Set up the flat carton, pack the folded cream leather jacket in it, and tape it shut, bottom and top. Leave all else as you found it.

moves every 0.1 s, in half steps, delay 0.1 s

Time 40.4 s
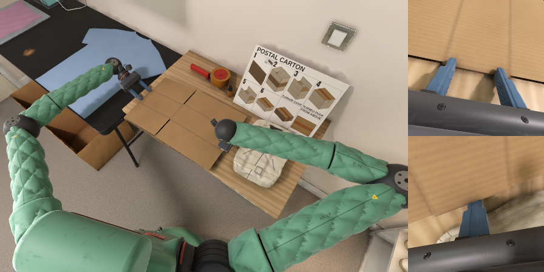C560 R524715364519595525554469578000e622639289 L412723440572550452444500417060e305682360

R478424512e486468512
R474418518e480462520
R466418521e471458530
R458420527e465454537
R449426533e457452547
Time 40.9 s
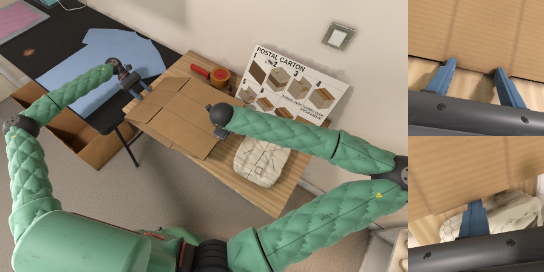C560 R519696367519595525554469578000e619630291 L412723440571551452444500417060e305681360

R441430539e449450555
R435440541e445454559
R435450543e443460561
R431458547e439462565
R429466549e433466569
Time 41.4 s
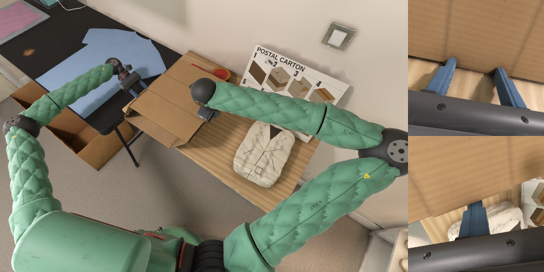C560 R503679378518595525554469578000e606616303 L412723440572550451444500417060e305682360

R425470549e429470569
R423476549e427476571
R429486547e431484567
R433494545e431488563
R437500541e435496559
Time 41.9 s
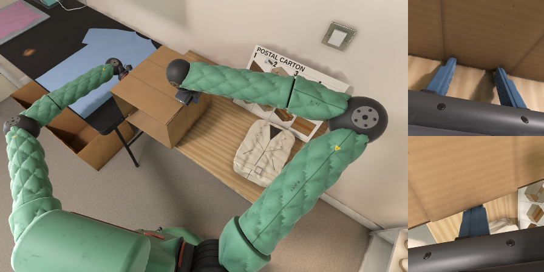C560 R483673392518595525554469578000e587607319 L412723440572549451444500417060e305682360

R443508537e441502555
R451514533e447508551 L504498496
R455514531e451510547 L500498498
R462516527e455512543 L486492508
R466516523e459514539 L470486519
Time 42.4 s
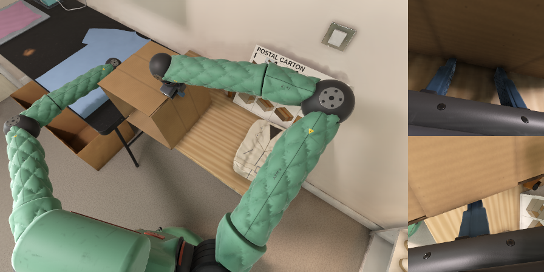C560 R469677402518595525554469578000e573605331 L412723440572550451443500418060e305682360

R468516517e463516535 L458480527
R472516516e467514531 L455480529
R476516514 L458480527
R482514514 L462482525
R486512510 L470486519
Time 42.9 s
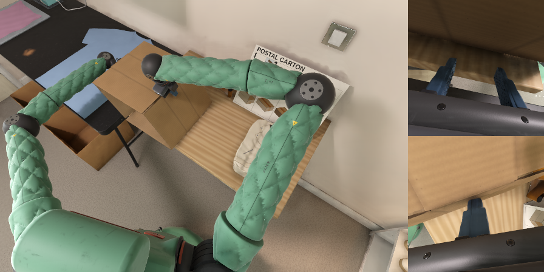C560 R460682407518595525554469578000e563607339 L399719449572550451444500417060e306680361

R490508506 L480488512
R496502502 L492492504
L498494500
hold
hold
